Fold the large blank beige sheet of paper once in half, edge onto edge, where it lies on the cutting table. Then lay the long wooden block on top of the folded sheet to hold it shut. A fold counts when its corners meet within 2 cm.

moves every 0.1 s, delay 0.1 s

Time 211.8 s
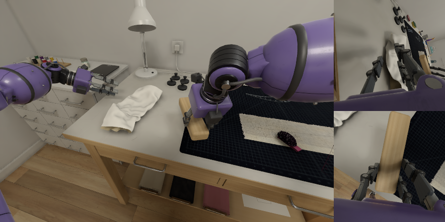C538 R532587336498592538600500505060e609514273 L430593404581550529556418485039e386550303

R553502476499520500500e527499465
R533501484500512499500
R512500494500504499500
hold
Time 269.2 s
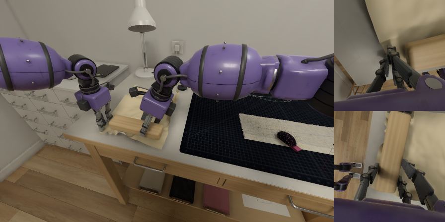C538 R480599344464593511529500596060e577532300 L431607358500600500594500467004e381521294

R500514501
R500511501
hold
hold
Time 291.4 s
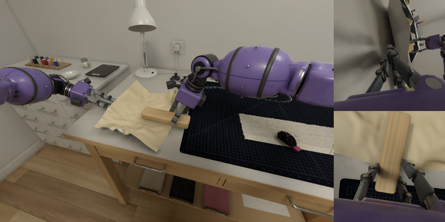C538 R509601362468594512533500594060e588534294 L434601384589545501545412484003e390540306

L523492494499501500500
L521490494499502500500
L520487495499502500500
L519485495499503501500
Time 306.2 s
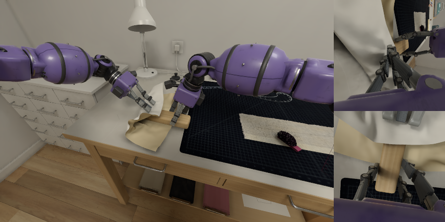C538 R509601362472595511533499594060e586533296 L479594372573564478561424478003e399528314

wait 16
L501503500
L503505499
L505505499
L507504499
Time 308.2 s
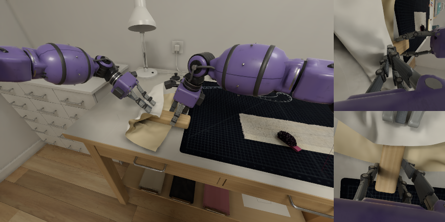C538 R509601362472595511533499594060e586533296 L480596371573564478561424478003e400528314

L509502498
L511502497
L511502497
L511502496
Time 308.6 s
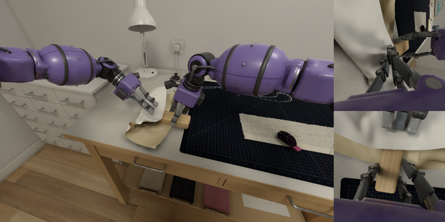C538 R509601362472595511533499594060e586533296 L483596371573564478561424478003e401528314

hold
L504502499
hold
hold
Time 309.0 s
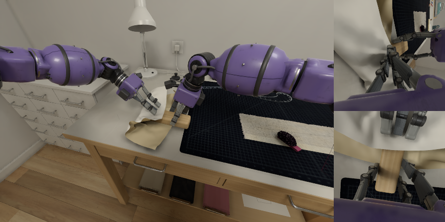C538 R509601362472595511534499594060e586533296 L485596370573564478561424478003e401528315

hold
hold
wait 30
L502503500
L503505499
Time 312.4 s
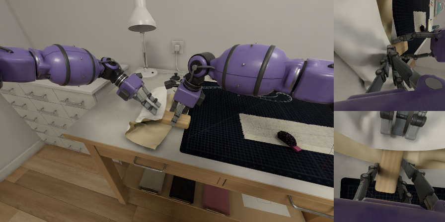C538 R509601362472595511533499594060e586533296 L486596370573564478561424478003e401528315

L506505498
L509504497
L511503496
L511502496
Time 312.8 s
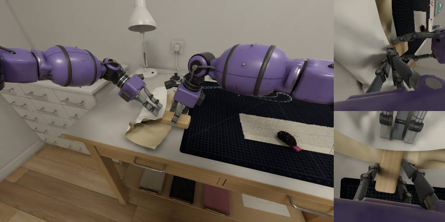C538 R509601362472595511533499594060e586533296 L488597369573564478561424478002e401529315

hold
L503501499
hold
hold
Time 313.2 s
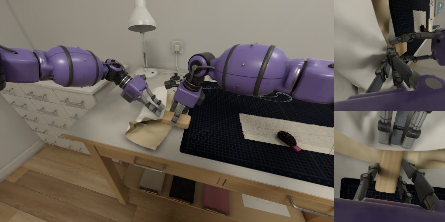C538 R509601362472595511533499594060e586533296 L490597368573564478561424478002e402529315

hold
hold
hold
hold
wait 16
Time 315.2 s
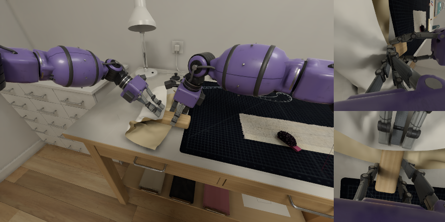C538 R509601362472595511533499594060e586533296 L490597368573564478561424478002e402529315

hold
hold
hold
hold
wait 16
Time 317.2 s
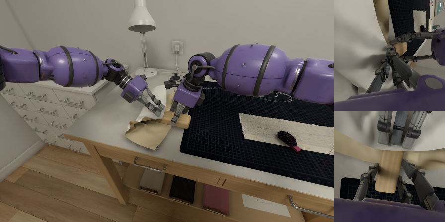C538 R509601362472595511533499594060e586533296 L490597368573564478561424478002e402529315

hold
hold
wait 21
L499499501501500504500
L497497502502500507500
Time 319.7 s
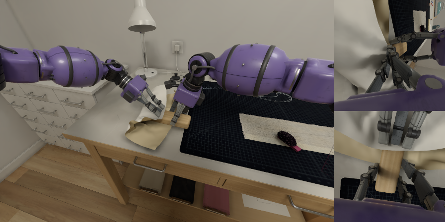C538 R509601362472595511533499594060e586533295 L490597368572566478562425478002e402528315

L495496503504500510500
R500502500500500501500 L493497504505500513500e505480499
R502501499501500503500 L491496504505500515500
R506499498502500505500 L491497503505500516500
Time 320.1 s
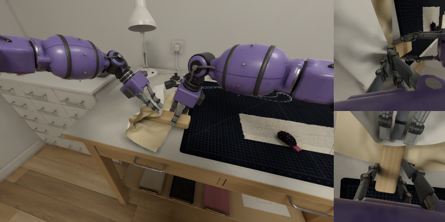C538 R510601361471595511533499594060e587533295 L487595369559579483575439473003e404520315

R511498496502500506500 L495498502504500512500
R516498495502500505500 L499499500503500507500
R521499493501500504500 L500500500502500504500
R524499492 L500500500501500504500
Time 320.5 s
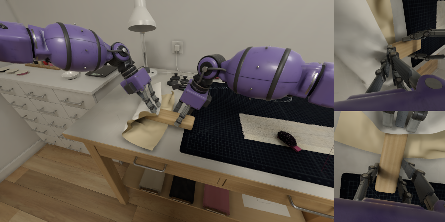C538 R516601359467594512533499594060e594534290 L485595370548587487582450471002e405516315

R526499492 L501500500501500504500
R527499491 L502499500501500503500
R527499491 L501499500501500503500
R526499491 L501501499501500504500
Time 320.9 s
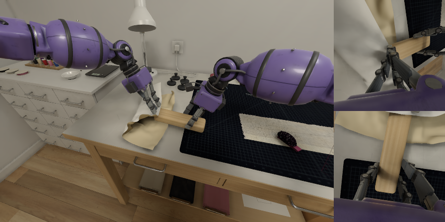C538 R528600355466593513533499594060e603534284 L486594370544589488584455470003e407515315

R526500491e517496484 L504507498503500509500
R525500492 L506514497505500515500
R515500495 L508516497506501517500
R505500498 L507516497505500515500
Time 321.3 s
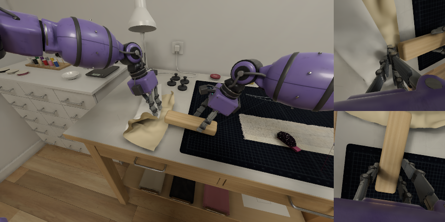C538 R537601352466593513533499594060e609534278 L488600369526596494591473467003e414511318

L506514498505500513500
L504513499505500511500
L504508499503500507500
hold
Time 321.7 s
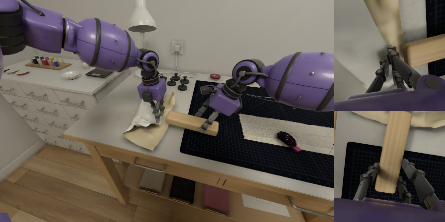C538 R537601352466593513533499594060e609534278 L490605368511599500594490467003e422509321

R499500500500500502500
L499500500
hold
hold
L500501499
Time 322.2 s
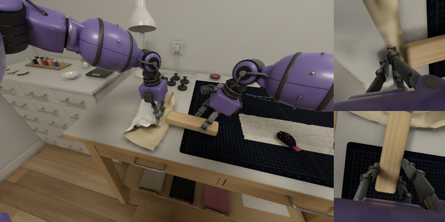C538 R537601352466593513534500594060e610534278 L490605368510599500594490467003e423509321

hold
L500501499
R500500500
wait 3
R502497511
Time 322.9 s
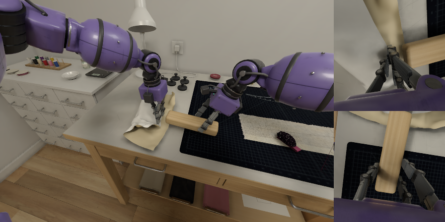C538 R537601352466593513533500594060e610534278 L490605368510599500594490467003e423509321

R505494522500500502500
R506494529
R506497530 L500500500
R505500526501500499500
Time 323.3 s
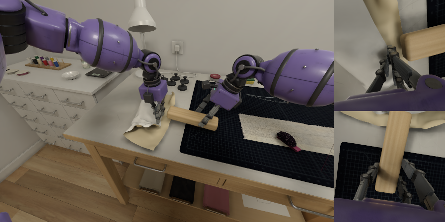C538 R539600361464593511533501594060e604536283 L490605368510599500594490467003e422509321

R503501521501500499500
R501503513500500498500 L500503500501500500500
R500503508500500497500 L500505499502500501500
R499503503499500496500 L500507499503500502500
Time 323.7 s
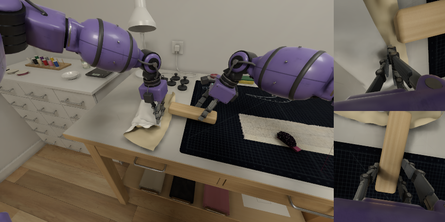C538 R540601369467594511533501594060e599537288 L490606368510599501594491466003e423509321

R499503501499500496500 L501506499
R499502500500500497500 L503504497501501501500
L505505496501502500500
L506505495501503500500
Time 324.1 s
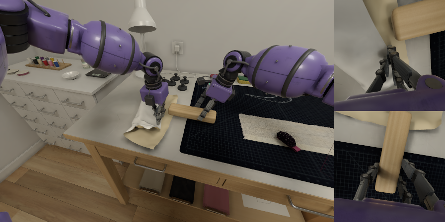C538 R540602370471595511533499594060e597536289 L491607367508600504594494465003e424509322

L506504495500503500500
L506504495500503500500
L506504495500503500500
hold
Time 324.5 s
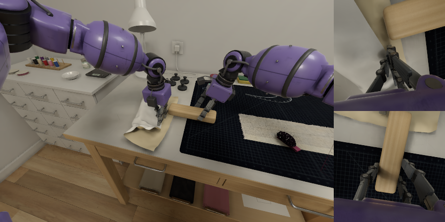C538 R540602370471595511533499594060e597536289 L494607365508600504592494461002e425508322

L502504499
hold
hold
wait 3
R499502500498500497500
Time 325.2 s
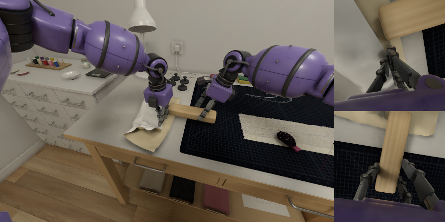C538 R540602370471595511533499594060e597536289 L494607365508600504592494460002e426508322

R498500501498500495500
R498500501497500494500 L501505500501500500500
R499500500497500494500 L501505499501501501500
R500501500498500495500 L503505497500503501500
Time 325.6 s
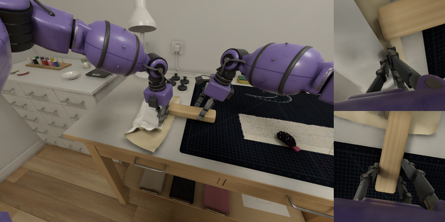C538 R539601370475596509533500594060e594534291 L495607365508600504592495460002e426508322

L504505494500504500500
L504505492500504499500
L504505491500504499500
L505505491500505500500e504498500
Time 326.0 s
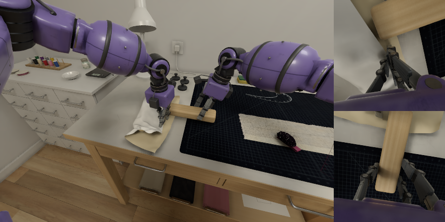C538 R539601370477597508533500594060e594534291 L496607362507600504589495455002e426508322

L504505491500505500500
L503505493
hold
hold
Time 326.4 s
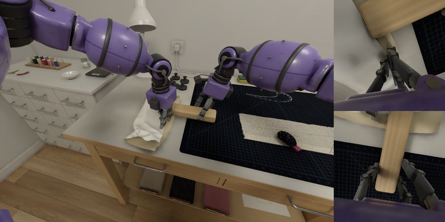C538 R539600370477597508533500595060e593534291 L497606360507600504587496451002e427506322

hold
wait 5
R504495504502500505500 L499505499498500497500
R506490507504500511500 L499505500496499494500
R500487509504500513500 L499505500495499493500
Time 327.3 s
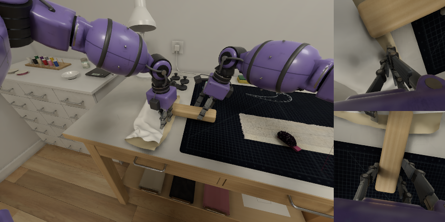C538 R541599371473596509533500595060e597535289 L497606360510599502587493451001e425507321

R491491509503501509500 L498505500495499492500
R482497510502501505500e492498506 L498505500495499492500
R478502508501500501500e486497510 L498505500495499493500
R482505506500500497500e484499511 L498505500496498493500
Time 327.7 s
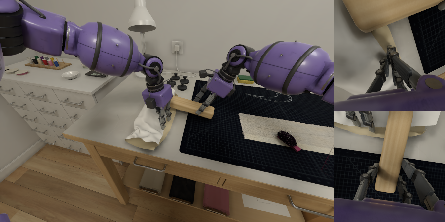C538 R536597374462592513533500594060e594536291 L497606360520598496586480453003e420511321

R488509504498500495500 L499505500496498493500
R492510503497500493500
R495510502498500492500 L499503500498500498500
R498506501499500494500 L497495499498499498500
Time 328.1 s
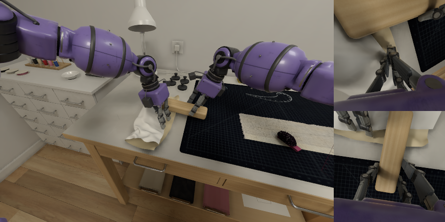C538 R530601376471595510533500594060e586535296 L496606360527596492585472456003e417513320

L495486500498497498500
L494478502498496498500
L493476504498496498500
L493476508498495498500
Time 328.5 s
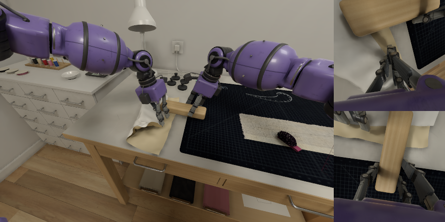C538 R530601376474596509533500594060e585535296 L494599360530595490586468460003e412511317

L493476512498495499500
L493478518499494500500e502492498
L494480524499494501500
L498485530500495502500
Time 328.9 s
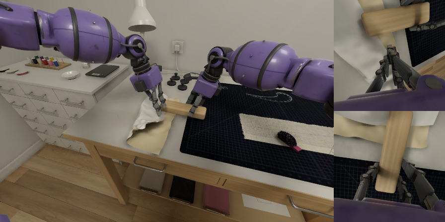C538 R530601376474596509533500594060e585535296 L491589367532594491589467468003e413509316

L502490535500497503500
L505496539500498504500
L507499542501499505500
L508500543502499505500
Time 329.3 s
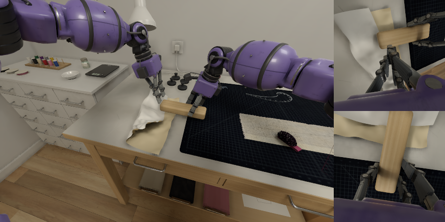C538 R530601376474596509533500594060e585535296 L492585382528596492591470472003e426511323

L508500542502499505500
L507500539502499505500
L507500537502499505500
L506500527
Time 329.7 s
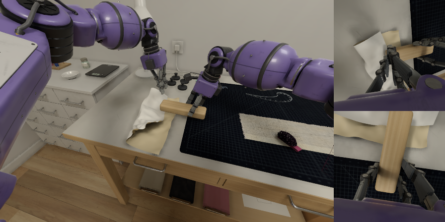C538 R530601376474596509533500594060e585535296 L495584400522597494594477473003e447519329

L503501513501499502500
hold
hold
hold
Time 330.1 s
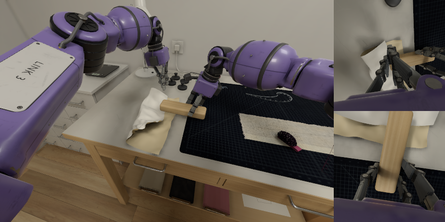C538 R530601376474596509533500594060e585535296 L496585405519598494594480474003e453522330

hold
hold
L500500501
hold
hold
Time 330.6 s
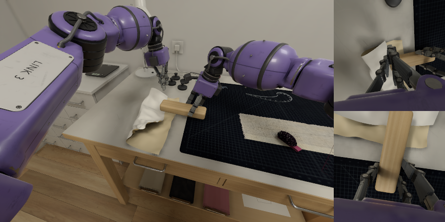C538 R530601376474596509533500594060e585535296 L496584405519598495594480474003e453522330

L501500500
hold
L500502500
L496514501501497504500
L493526501502494507500
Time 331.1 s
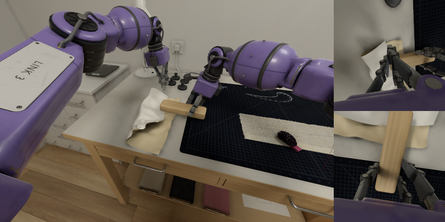C538 R530601376474596509533500594060e585535296 L495587405517598496595482475003e453522330

L493529500502493508500
L494526500501494507500e504503501
L497522500501496505500
L500518500501498504500
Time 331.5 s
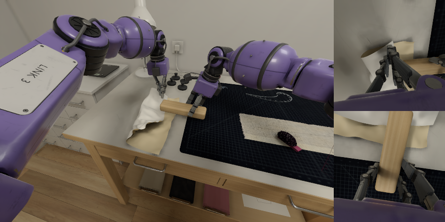C538 R530601376474596509533500594060e585535296 L493597405508600499598492484003e453524330

L501520500501499504500
L501527500500499504500
R501503501 L501533500501499504500
R502502501 L501538499502500505500
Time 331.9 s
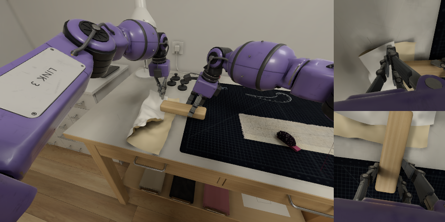C538 R530601377475596509535500594060e584535297 L494598406505600498599495485001e457526331

R505498499501498502500 L501539499
R501501503500500501500 L501503503500500500500
hold
hold
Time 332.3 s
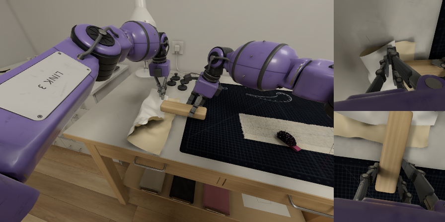C538 R530601376474596509534501594060e585535296 L494597405506600495599494485002e458527330

R499501501 L500506502503500501500
L500506502
hold
hold
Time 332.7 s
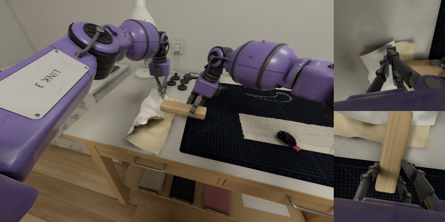C538 R530601376474596509535501594060e585535296 L494597406505600497599495485003e458526331

hold
hold
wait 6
L496510504502500496500
L493513507502500491500
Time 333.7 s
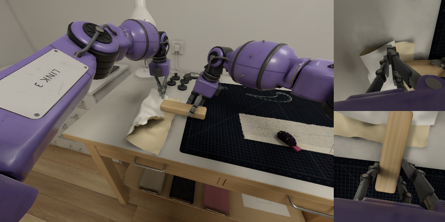C538 R530601376474596509535501594060e584535297 L494597406506600497599494485003e456526331

L491518508502499492500
L494518506502499495500
R501501500 L499510502502500497500
L499510499
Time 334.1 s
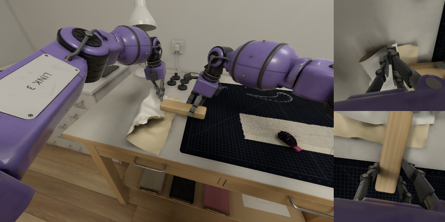C538 R530601376474596509535500594060e585535296 L491603407516599499598484486003e450529330

L500512500
R501500500 L500512501
R506497497500499501500 L500508500
R512494494 L500508500
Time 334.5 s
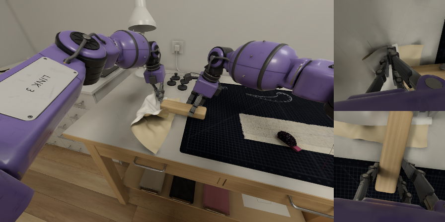C538 R530601376474596509535500594060e586535296 L491606408517599500598484486003e449530331

R516493492500499502500
R517495490
R516498491500500499500 L502508500500500504500
R513501492499500497500 L502508500500500508500
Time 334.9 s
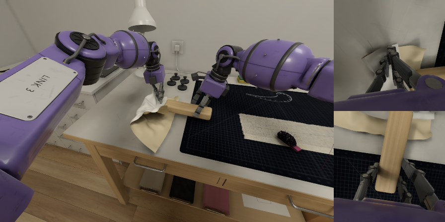C538 R537599372473596509533500594060e593534291 L491606408516599500598484486002e450530331

R508504495498500496500 L503509500501500510500
R503506498498500495500 L503509500501500510500
L505509498501502507500
L507509497500503503500
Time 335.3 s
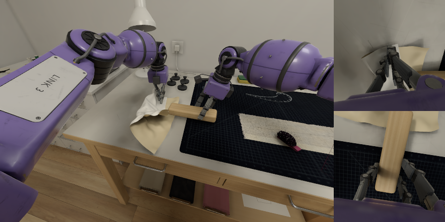C538 R540600370478597508533500594060e593533291 L492607408502600501599498485003e457529331

L508509496
L508509496500503500500
L509509495
L510509495499503499500
